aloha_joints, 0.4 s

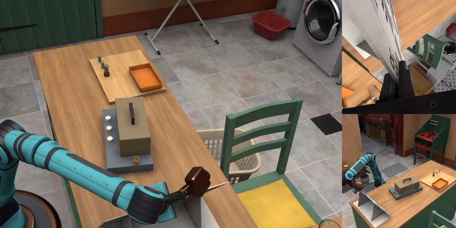R joints 68 18 69 44 92 -42, 497 -656 243, 64 26 -72, 21 84 50, 3. Base. Camera -6 -1228 1312, 47 57 -67, 80 -60 5
[1.182, 0.309, 1.205, 0.768, 1.610, -0.737, 0.02, 0.000, 0.000, 0.000]

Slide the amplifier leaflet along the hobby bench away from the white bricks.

[1.181, 0.307, 1.207, 0.769, 1.613, -0.733, 0.00, 0.000, 0.000, 0.000]
